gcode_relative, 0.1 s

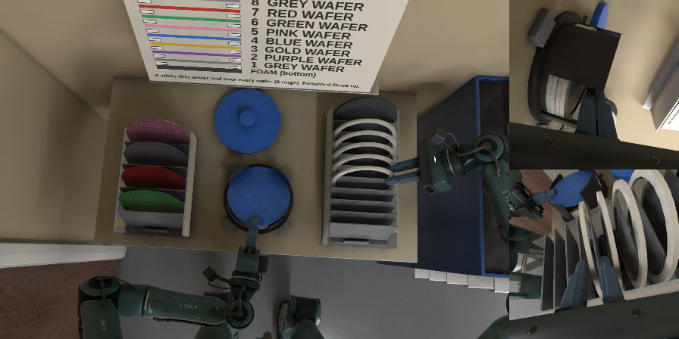R 489 -266 960, -18 79 -59, 95 -1 -30, 16. L 370 35 906, 97 -10 -20, 20 -1 98, 0. Base. Camera 309 29 1957, 17 1 -98, 6 -100 0

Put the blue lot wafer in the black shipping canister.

T2 G91 G1 X-0.5 Y-0.9 Z-2.5 A-0.2 B-0.8 C0.0 S0.0
